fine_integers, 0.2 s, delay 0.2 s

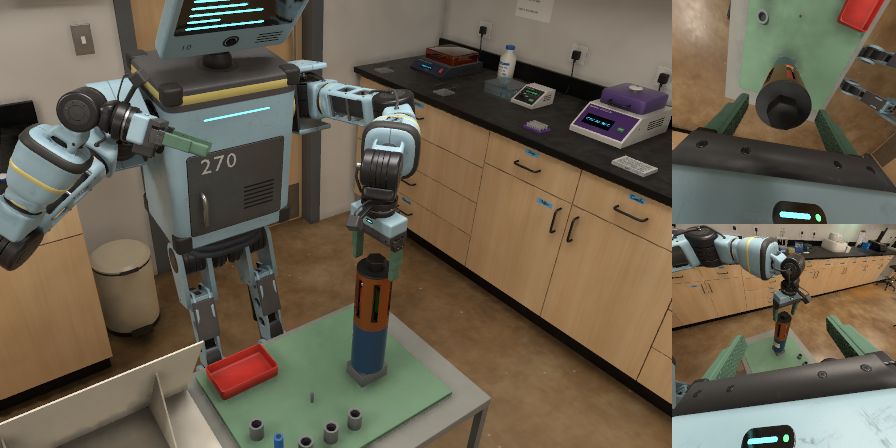R 355 -197 564, 52 79 -33, 84 -42 34, 110. L 551 64 328, 0 1 -100, -100 -8 0, 92. Base. Camera 1243 -558 978, -68 51 -52, 58 81 3
35536,-19749,56417,-18001,-14488,-15626,11000,55065,6358,32751,-23041,21199,77,9200,0,0,0

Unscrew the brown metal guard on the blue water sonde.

35558,-19785,56409,-18001,-14487,-15627,11000,55065,6394,29898,-23051,21192,68,9200,-6,-5,1
